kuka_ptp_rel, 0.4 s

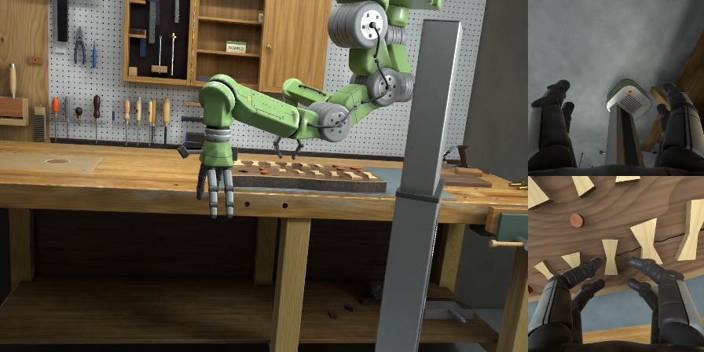R joints 27 -27 80 45 42 -123 -3, 427 -373 966, 0 -1 -100, 94 33 -1, 35, tips 19 -25 146, 18 26 147, -18 26 147, -18 -25 146. L joints 51 -29 73 63 51 -136 131, 310 480 983, 0 0 -100, 65 -76 0, 126, tips 18 74 147, 18 -74 147, -18 -74 147, -18 74 147. Torso joints 838. Base. Camera -214 1524 1315, 35 -91 -22, -92 -38 8

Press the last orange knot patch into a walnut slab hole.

R: PTP_REL {A1 -0.62, A2 26.15, A3 -14.10, A4 -14.86, A5 -2.52, A6 4.36, A7 -1.88}
R: GRIP(34.8)
L: PTP_REL {A1 0.10, A2 -0.04, A3 0.01, A4 0.05, A5 0.04, A6 -0.01, A7 -0.09}
